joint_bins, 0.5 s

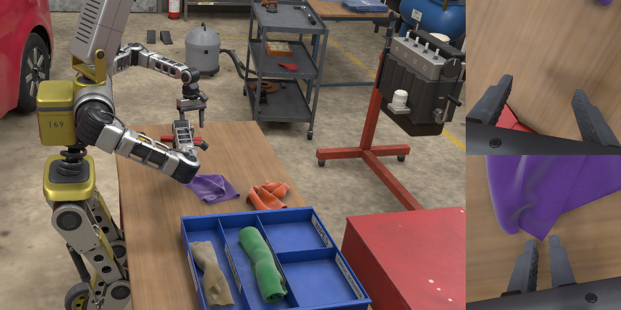R joints 63 11 -88 98 61 -90 81, 361 26 38, 5 0 -100, 9 -100 0, 15. L joints 83 61 -88 109 90 -77 -28, 430 238 145, 5 -17 -98, -97 -26 -1, 70. Torso joints 434. Base. Camera 67 -1705 1130, 24 84 -49, 97 -23 7

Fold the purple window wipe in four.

128 124 124 111 137 135 118 0 128 128 128 128 128 127 128 161 127 128 128 128
